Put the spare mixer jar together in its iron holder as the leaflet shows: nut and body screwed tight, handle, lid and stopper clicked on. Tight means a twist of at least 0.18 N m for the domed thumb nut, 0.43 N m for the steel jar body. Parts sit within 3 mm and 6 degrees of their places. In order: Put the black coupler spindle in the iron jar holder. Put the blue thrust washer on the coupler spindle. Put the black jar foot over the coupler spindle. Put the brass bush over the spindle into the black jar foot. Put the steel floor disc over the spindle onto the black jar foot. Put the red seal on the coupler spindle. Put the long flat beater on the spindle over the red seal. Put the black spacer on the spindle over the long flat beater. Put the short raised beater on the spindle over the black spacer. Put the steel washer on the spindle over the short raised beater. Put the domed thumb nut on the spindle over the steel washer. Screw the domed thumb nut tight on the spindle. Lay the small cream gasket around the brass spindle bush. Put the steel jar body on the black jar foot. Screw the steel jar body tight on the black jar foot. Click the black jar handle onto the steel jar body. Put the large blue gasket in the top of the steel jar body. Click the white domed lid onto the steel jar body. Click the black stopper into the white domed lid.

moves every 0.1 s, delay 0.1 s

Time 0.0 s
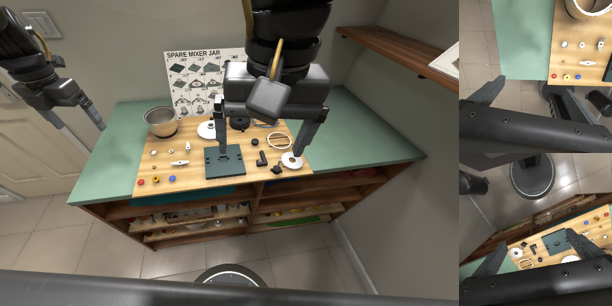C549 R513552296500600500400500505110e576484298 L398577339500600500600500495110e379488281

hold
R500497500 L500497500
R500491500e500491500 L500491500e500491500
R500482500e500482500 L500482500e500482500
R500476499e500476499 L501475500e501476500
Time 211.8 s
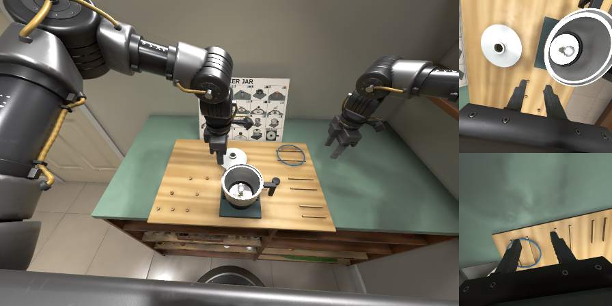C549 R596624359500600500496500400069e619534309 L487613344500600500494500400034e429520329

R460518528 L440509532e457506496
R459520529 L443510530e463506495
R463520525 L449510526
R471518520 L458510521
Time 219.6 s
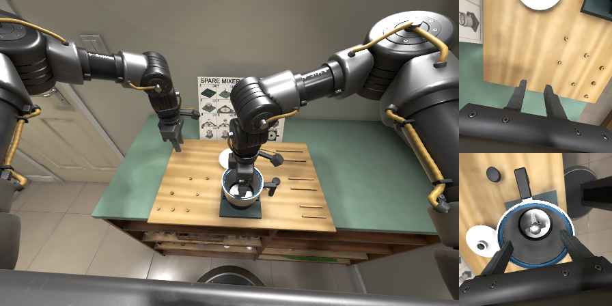C549 R511620322499600500495500400088e568527324 L452622363500600500496500400034e409526326

hold
R500494501500500500471
R500484502e501486496
R499478512e501481494
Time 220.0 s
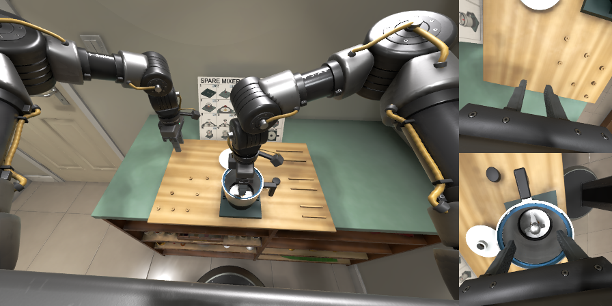C549 R511619322499600500496500400070e568526324 L452622363500600500496500400034e409526326

R497477526
R495484541
R493493553
R492503559
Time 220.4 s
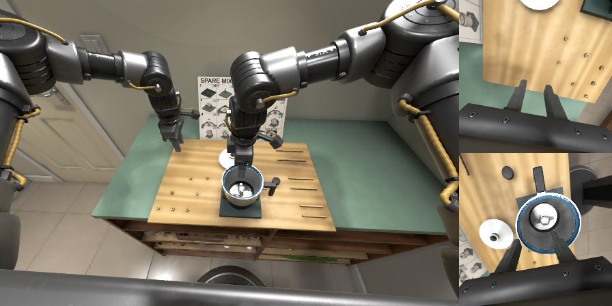C549 R510610332499600500496500400055e567520322 L452621363500600500496500400034e409526327

R491511559
R492520555e464518503
R493528551
R495533542
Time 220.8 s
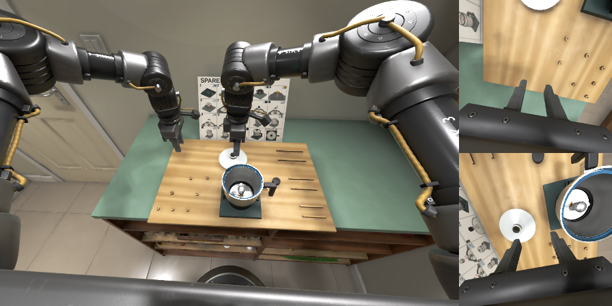C549 R507614355499600499495499400055e556525323 L452621362500600500496500400034e409526326

R496536530
R497533518
R499527508
R500517503
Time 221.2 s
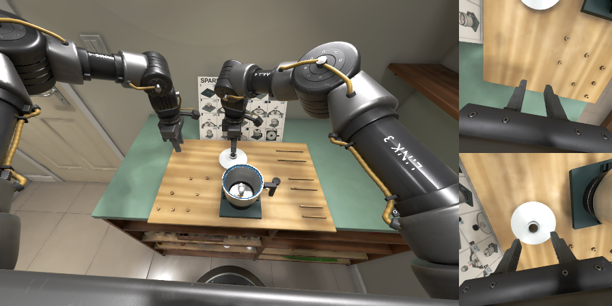C549 R505629369499600499495499400055e543540323 L452622362500600500496500400034e409526326

R500508500
hold
hold
hold
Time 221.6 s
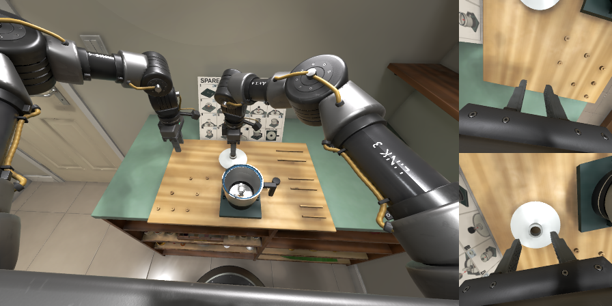C549 R505632370499600500496500400055e543542324 L452621363500600500496500400034e409526326

R500511500
R500522500500500499500
R499527500
R499525500
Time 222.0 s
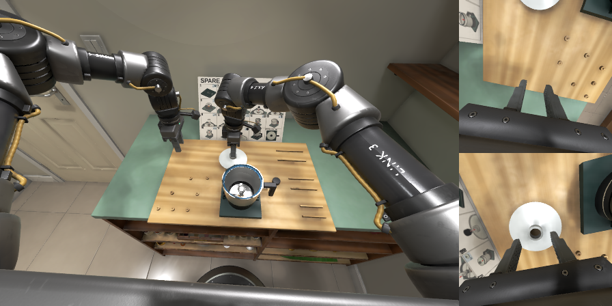C549 R505637370500600500496500400055e541545324 L452621363500600500496500400034e409526327

R500518500
R501511499
hold
R500501500
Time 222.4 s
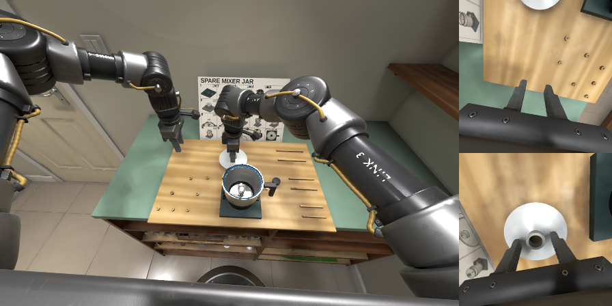C549 R505645370500600500496500400055e540551323 L452622363500600500496500400034e409526326

hold
hold
hold
R500500500500500500460
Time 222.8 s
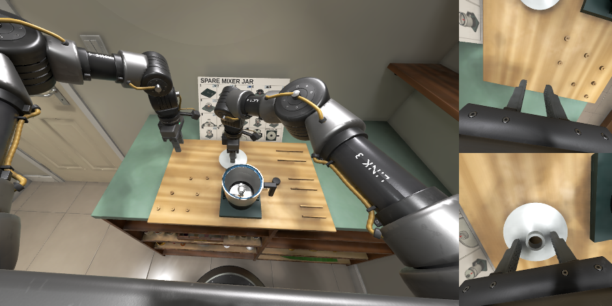C549 R505645370500600500496500400055e540551323 L452622363500600500496500400034e409526326

R501500500500500500460
R500500499500500500460
R500500500500500500460
R500500500500500500466
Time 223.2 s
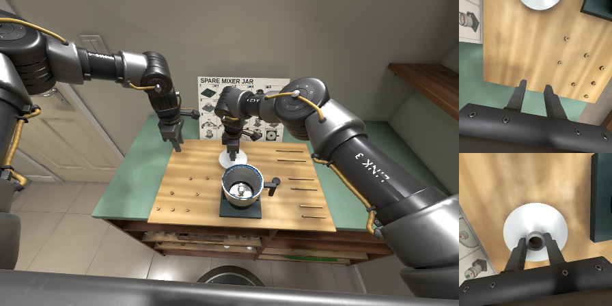C549 R505645370500600500496500400033e540551323 L452622363500600500496500400034e409526326

hold
hold
hold
R500489499
R500477499
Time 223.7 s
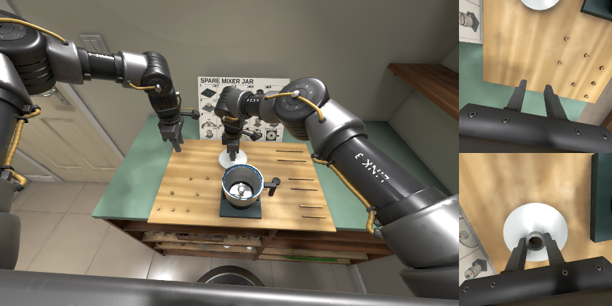C549 R505645370500600500496500400033e540551323 L452622363500600500496500400034e409526326

R501464498
R501458494
R502450487
R503446481
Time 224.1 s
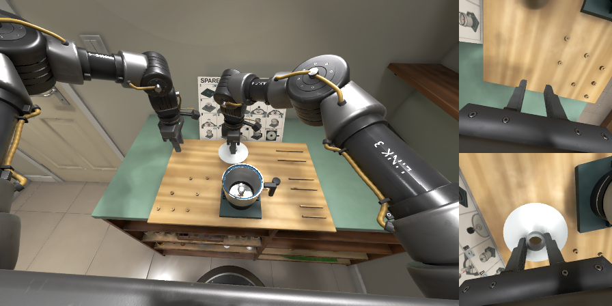C549 R505630368500600500495500400033e543542324 L452622363500600500496500400034e409526326

R505447473
R506451466e527456493
R507456459e527454489
R508463453e525457487
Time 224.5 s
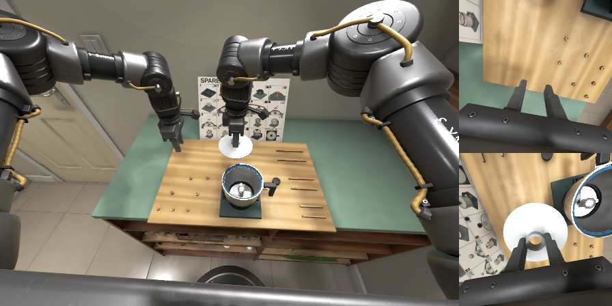C549 R507609357500600501496501400033e554524322 L452622363500600500496500400034e409526326

R508473448e526469489
R509484446e525481493
R508499454e518495498
R507510464498500499500
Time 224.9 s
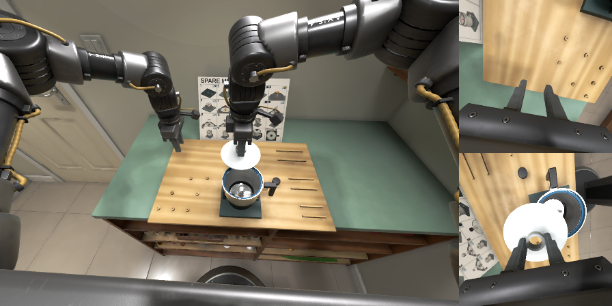C549 R510599336500600501496501400033e565511318 L452622363500600500496500400034e409526327

R504517477
R502517489
R500511496
hold
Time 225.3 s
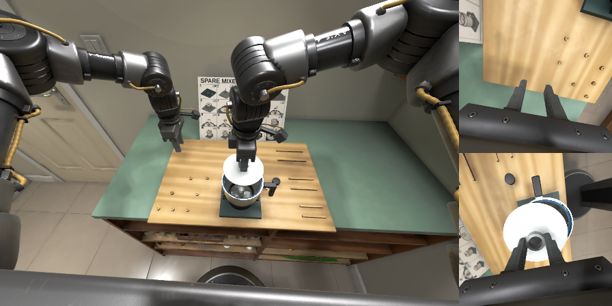C549 R512605328501600499495499400033e568513319 L452622363500600500496500400034e409526326

hold
hold
R500504495
R500510490
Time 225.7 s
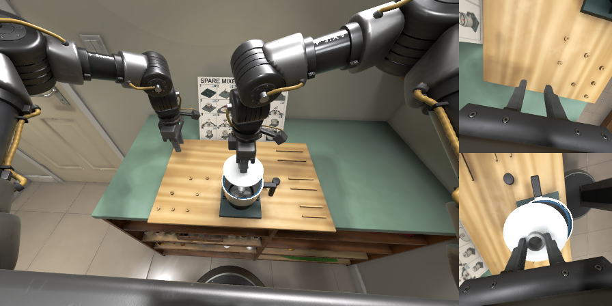C549 R512606327501600499496499400033e568514320 L452622363500600500496500400034e409526327

R499512487
R499512487
R500510491
R500509496
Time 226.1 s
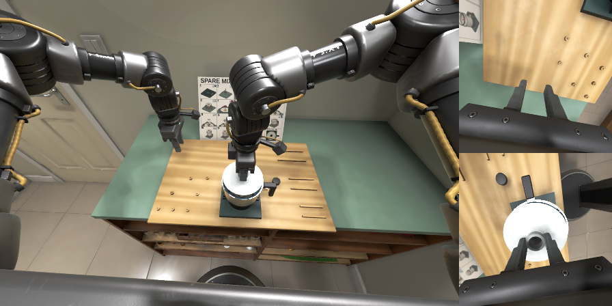C549 R511611322501600499496499400033e567517321 L452622363500600500496500400034e409526326

R500507499
R500505500
R500504500
R500503500501500500500
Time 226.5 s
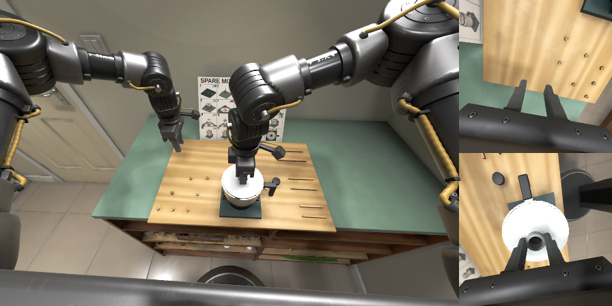C549 R511613322501600499496499400033e567519321 L452622363500600500496500400034e409526326

R500502499
hold
R500500500
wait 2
R500502500
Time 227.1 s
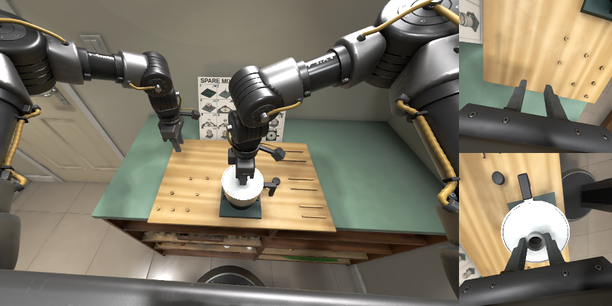C549 R511614322501600500496500400033e566520322 L452622363500600500496500400034e409526326

R500504500
R500506500
R500508500
R500510500
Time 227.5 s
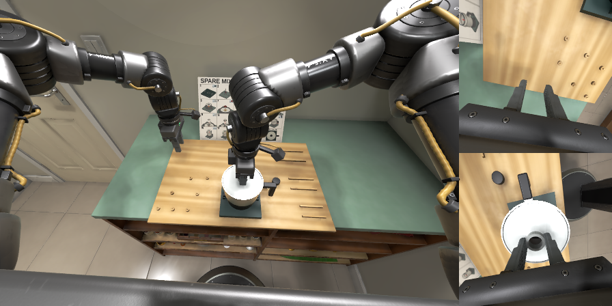C549 R511615322501600500496500400033e566521322 L452622363500600500496500400034e409526327

R500511500
hold
R500511500499500500500
hold
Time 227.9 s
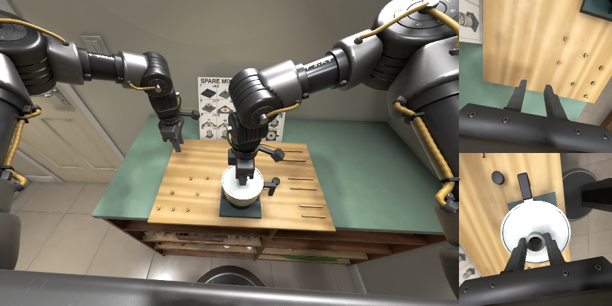C549 R511615323501600501495501400033e566521323 L452622363500600500496500400034e409526327

hold
R500507500
R500504500
R500501500
R500499500
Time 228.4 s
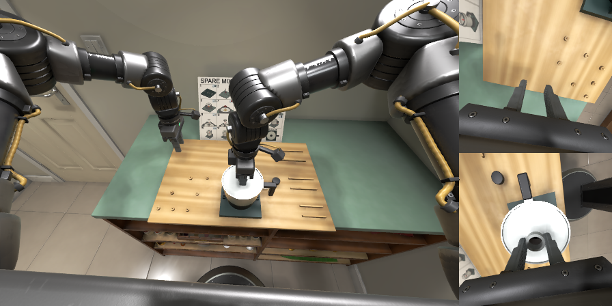C549 R511615322501600500495500400033e566521322 L452622363500600500496500400034e409526327

R500498500
hold
R500498499
Re500496499
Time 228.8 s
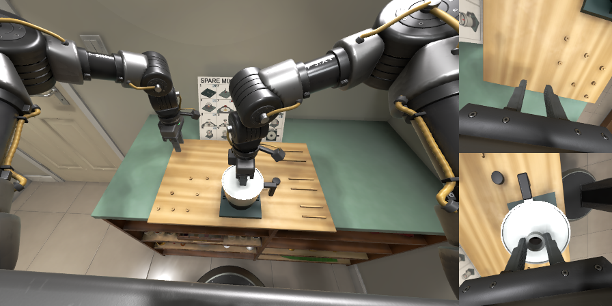C549 R511615322501600500495500400033e567521322 L452622362500600500496500400034e409526326

hold
hold
hold
R500499500
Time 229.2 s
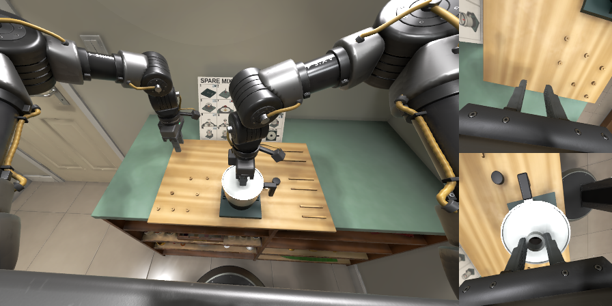C549 R511615322501600500495500400033e566520322 L452622363500600500496500400034e409526326

R500500499
hold
R500500500500500500517
R500500500
hold
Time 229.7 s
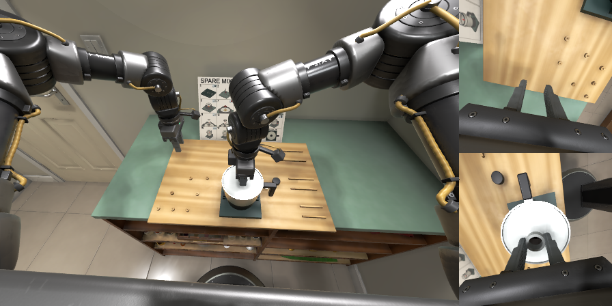C549 R511615322501600500495500400033e566520322 L452622363500600500496500400034e409526326

hold
hold
hold
R501498500
R502488500
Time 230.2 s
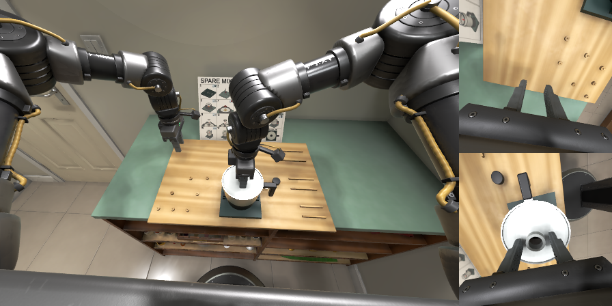C549 R511615322501600500495500400050e566520322 L452622363500600500496500400034e409526326

R506478502
R521480510500500500503
R539491517
R551508523e546504496 L501500500
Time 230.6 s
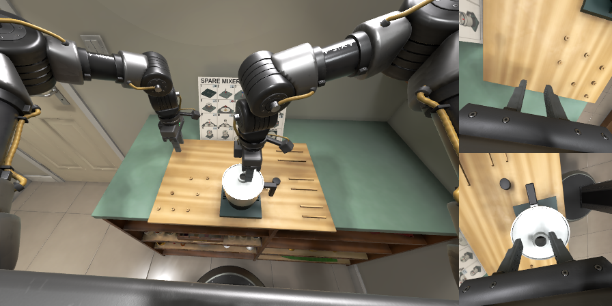C549 R517608325501600500495500400052e572516320 L452622363500600500496500400034e409526327

R556524525500500501495e547514497
R552536524
R546541521
R536542516
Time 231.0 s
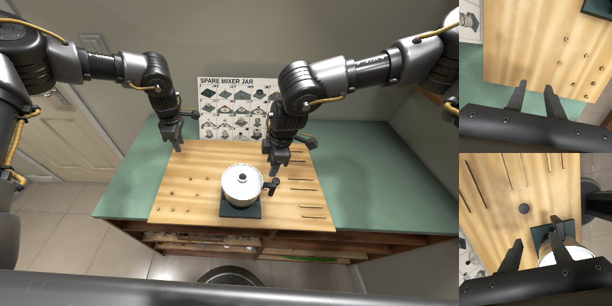C549 R538619334500600499496499400048e589521319 L452622362500600500496500400034e408526326

R526540511
R515534507
R507525503
R503513501
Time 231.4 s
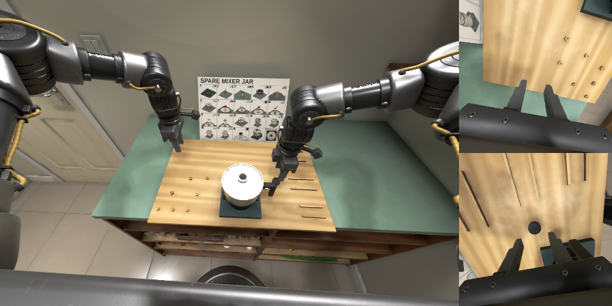C549 R548634339500600500496500400048e597534320 L452622362500600500496500400034e409526326

R500504500
hold
hold
hold
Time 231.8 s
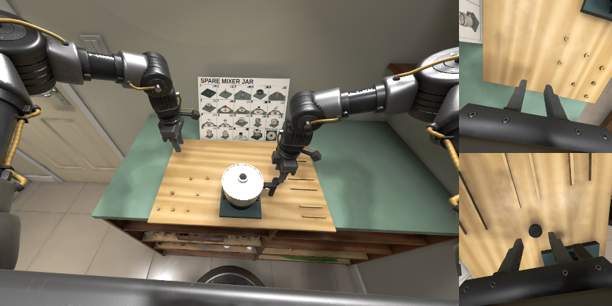C549 R549637339500600500496500400048e598536320 L452622363500600500496500400034e409526327

R500510500
R500521500e497513503
R500527499e495516504
R500524500
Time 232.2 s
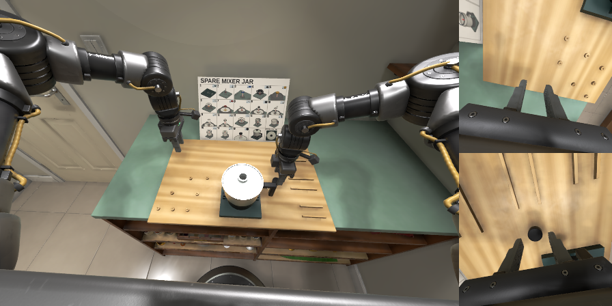C549 R549642339500600500496500400048e597539321 L452622363500600500496500400034e409526327

R499518500
R500511500
hold
hold
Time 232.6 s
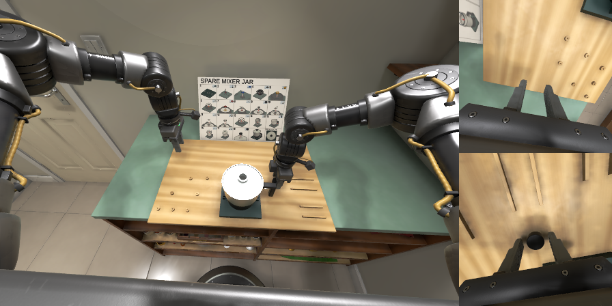C549 R548649339500600500495500400048e596545322 L452622363500600500496500400034e409526326

hold
R499500500500500500460
R499500500500500500460
R500500500500500500460
R500500500500500500460
